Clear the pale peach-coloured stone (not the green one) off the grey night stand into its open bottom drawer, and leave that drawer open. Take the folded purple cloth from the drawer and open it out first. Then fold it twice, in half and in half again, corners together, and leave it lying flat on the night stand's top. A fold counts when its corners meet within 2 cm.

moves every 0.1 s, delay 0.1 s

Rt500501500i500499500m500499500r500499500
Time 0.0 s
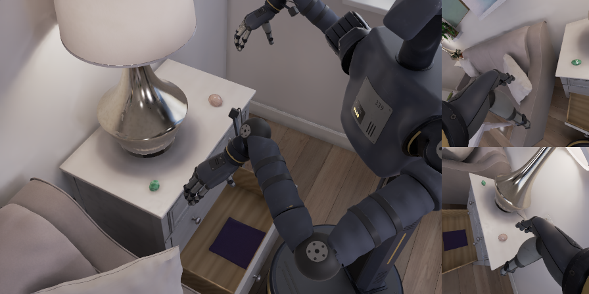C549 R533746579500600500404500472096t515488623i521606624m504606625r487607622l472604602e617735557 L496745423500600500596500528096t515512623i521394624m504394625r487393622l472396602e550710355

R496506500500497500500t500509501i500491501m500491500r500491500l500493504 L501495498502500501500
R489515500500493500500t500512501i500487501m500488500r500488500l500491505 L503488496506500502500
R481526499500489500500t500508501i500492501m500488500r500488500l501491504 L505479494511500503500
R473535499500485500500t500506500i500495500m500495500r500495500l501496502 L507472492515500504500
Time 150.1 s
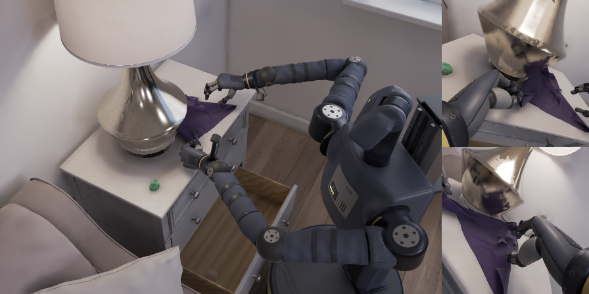C549 R497805571443582501418443501044t515517625i524576625m506576625r490541566l479539559e624773574 L480808516509550586599500489000t517457625i525449626m506454625r490457556l478458551e538780402

R501507499500500500500
hold
R500500500
hold
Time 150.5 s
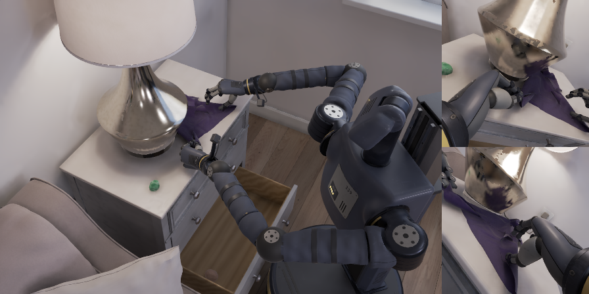C549 R497810571443582501418443502044t515517625i524576625m506576625r490541566l479539559e624776573 L480808516509549586599500489000t517457625i525449626m506454625r490457556l478458551e538780402

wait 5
R500500500
R500501500
R500502500
R500502500
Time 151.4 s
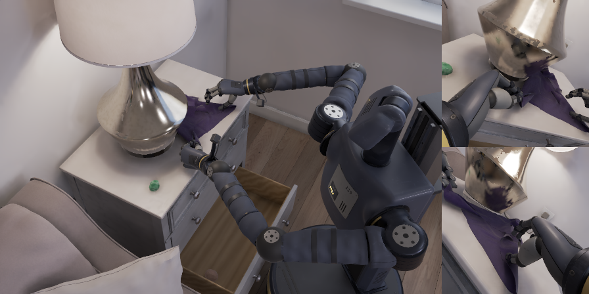C549 R497810571443582501418443502044t515517625i524576625m506576625r490541566l479539559e624776573 L480808516509549586599500489000t517457625i525449626m506454625r490457556l478458551e538780402

R500502500
hold
hold
Rt500499499
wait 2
R500500500
hold
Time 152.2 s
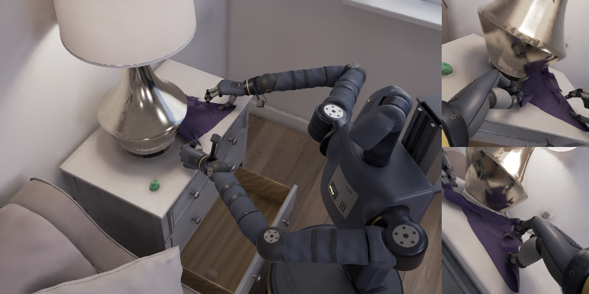C549 R497811571443582501418443502043t515518624i524576625m506576625r490541566l479539559e624777573 L480808516509549586599500489000t517457625i525449626m506454625r490457556l478458551e538780402

Rt500498501
R500501500
hold
hold
hold
Rt500497500
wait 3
Rt500496501
R503501499
R508502496
R512502495
R514501494t500494500
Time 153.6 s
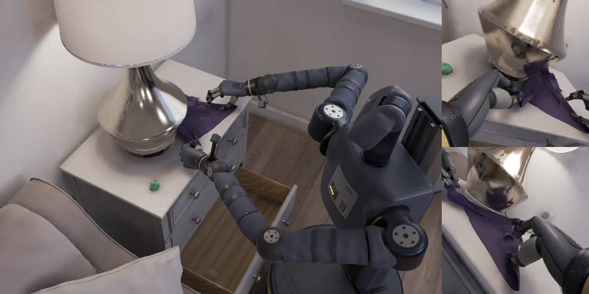C549 R499811570443582501418443502042t515520625i524576625m506576625r490541566l479539559e625777573 L480808516509549586599500489000t517457625i525449626m506454625r490457556l478458551e538780402

R514501494
R513502494
R514502494t500494500
R514502494
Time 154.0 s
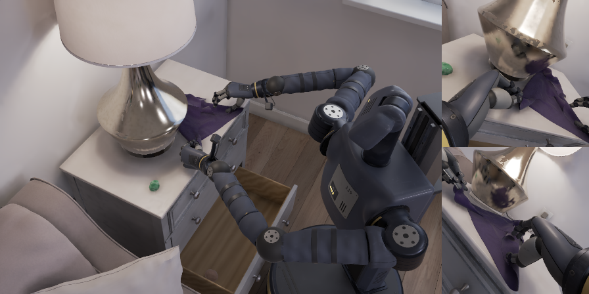C549 R505811567442582501418442502042t515519624i524576625m506576625r490541566l479539559e631776569 L480808516509549586599500489000t517457625i525449626m506454625r490457556l478458551e538780402

R513502495t500493501
R512502495
R509502496t501493501
Rt501492501
